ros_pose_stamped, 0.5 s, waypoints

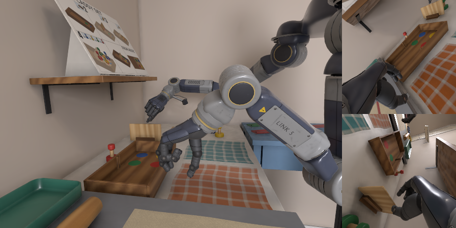R 683 -263 918, 59 8 -80, -2 100 9, 15, tips 15 25 125, 15 68 125, 6 44 75, -10 40 66, -22 39 59. L 442 233 904, 10 -4 -99, -95 30 -10, 41, tips 15 -19 124, 23 -75 125, 6 -75 125, -10 -40 66, -22 -39 60. Base. Camera 359 670 1114, 22 -96 -17, -98 -22 -3
right_pose: {position: {x: 0.6829, y: -0.2629, z: 0.9176}, orientation: {x: 0.003, y: 0.950, z: 0.045, w: 0.310}}
right_gripper: {position: 0.0154}
right_thumb: {thumb_x: 0.0146, thumb_y: 0.0252, thumb_z: 0.1247}
right_index: {index_x: 0.0151, index_y: 0.0677, index_z: 0.1253}
right_middle: {middle_x: 0.0061, middle_y: 0.0436, middle_z: 0.0747}
right_ring: {ring_x: -0.0100, ring_y: 0.0400, ring_z: 0.0661}
right_little: {little_x: -0.0215, little_y: 0.0392, little_z: 0.0594}
left_pose: {position: {x: 0.4424, y: 0.2327, z: 0.9044}, orientation: {x: -0.589, y: 0.806, z: -0.043, w: 0.029}}
left_gripper: {position: 0.0412}
left_thumb: {thumb_x: 0.0152, thumb_y: -0.0187, thumb_z: 0.1242}
left_index: {index_x: 0.0235, index_y: -0.0748, index_z: 0.1253}
left_middle: {middle_x: 0.0059, middle_y: -0.0748, middle_z: 0.1250}
left_ring: {ring_x: -0.0100, ring_y: -0.0402, ring_z: 0.0661}
left_little: {little_x: -0.0215, little_y: -0.0391, little_z: 0.0596}
base: {forward: 0.0000, left: 0.0000, turn_left: 0.000}

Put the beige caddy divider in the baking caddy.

right_pose: {position: {x: 0.6849, y: -0.2625, z: 0.9136}, orientation: {x: 0.003, y: 0.950, z: 0.045, w: 0.310}}
right_gripper: {position: 0.0071}
right_thumb: {thumb_x: 0.0146, thumb_y: 0.0312, thumb_z: 0.1247}
right_index: {index_x: 0.0151, index_y: 0.0627, index_z: 0.1253}
right_middle: {middle_x: 0.0061, middle_y: 0.0435, middle_z: 0.0746}
right_ring: {ring_x: -0.0100, ring_y: 0.0401, ring_z: 0.0656}
right_little: {little_x: -0.0213, little_y: 0.0392, little_z: 0.0595}
left_pose: {position: {x: 0.4424, y: 0.2329, z: 0.9050}, orientation: {x: -0.592, y: 0.804, z: -0.042, w: 0.028}}
left_gripper: {position: 0.0413}
left_thumb: {thumb_x: 0.0153, thumb_y: -0.0185, thumb_z: 0.1242}
left_index: {index_x: 0.0235, index_y: -0.0749, index_z: 0.1252}
left_middle: {middle_x: 0.0058, middle_y: -0.0749, middle_z: 0.1250}
left_ring: {ring_x: -0.0101, ring_y: -0.0403, ring_z: 0.0654}
left_little: {little_x: -0.0212, little_y: -0.0394, little_z: 0.0601}
base: {forward: 0.0005, left: 0.0001, turn_left: 0.000}
